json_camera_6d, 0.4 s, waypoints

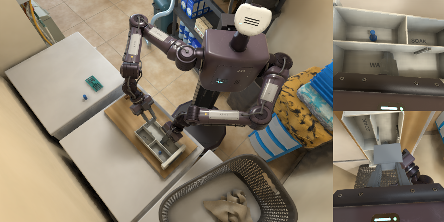R -78 44 1060, 45 76 46, 71 -62 33, 31. L -22 172 1151, -54 63 56, -63 -74 22, 0. Base. Camera 1149, 3 -44 -90
{"right": {"position": [-0.078, 0.044, 1.060], "rotation": [-0.542, -0.180, 0.821, 0.711, -0.619, 0.334], "gripper": 0.031}, "left": {"position": [-0.022, 0.172, 1.151], "rotation": [-0.554, 0.233, -0.799, -0.633, -0.742, 0.222], "gripper": 0.000}, "base": [0.000, 0.000, 0.000]}

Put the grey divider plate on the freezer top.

{"right": {"position": [-0.149, 0.000, 1.077], "rotation": [-0.659, -0.292, 0.693, 0.666, -0.654, 0.358], "gripper": 0.000}, "left": {"position": [-0.022, 0.177, 1.159], "rotation": [-0.561, 0.241, -0.792, -0.633, -0.741, 0.222], "gripper": 0.000}, "base": [0.000, 0.000, 0.000]}
